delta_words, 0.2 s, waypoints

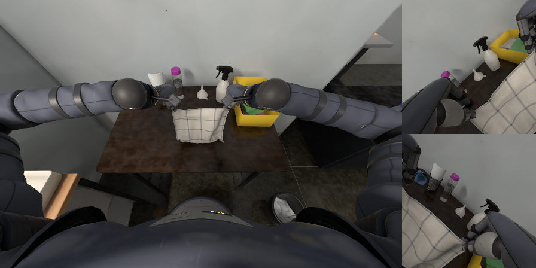R 105 391 375, -13 98 14, -24 -17 96, 0, tips 14 44 125, 22 52 126, 4 49 127, -13 47 121, -28 49 109. L -102 391 374, 13 98 14, -25 17 -95, 0, tips 14 -42 126, 21 -51 126, 3 -48 125, -13 -47 122, -28 -49 109. Base. Head 0 57. Camera 1300, 0 84 54, 100 0 0

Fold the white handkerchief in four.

R down 13 away 27 tipaway 0t502515495i498489496m501494497l500500500 L down 13 away 28 tipaway 0t502485495i499510496m501505498l500500500
